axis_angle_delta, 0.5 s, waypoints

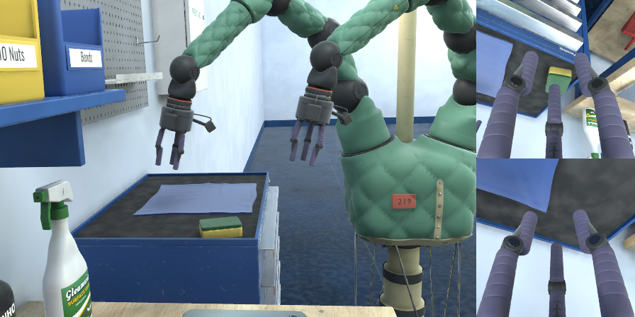R 289 -682 149, 1 -23 -97, 58 79 -18, 42. L 346 -331 166, 1 -23 -97, 59 79 -18, 42. Camera 1480 -367 388, -98 -11 -19, -10 99 -4

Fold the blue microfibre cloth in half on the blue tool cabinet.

right position: -2.2 -5.7 -4.0; rotation: -0.37 -0.27 -0.89 14.7; gripper: 3.3
left position: -8.0 -10.6 -5.5; rotation: -0.35 -0.27 -0.90 14.6; gripper: 3.3
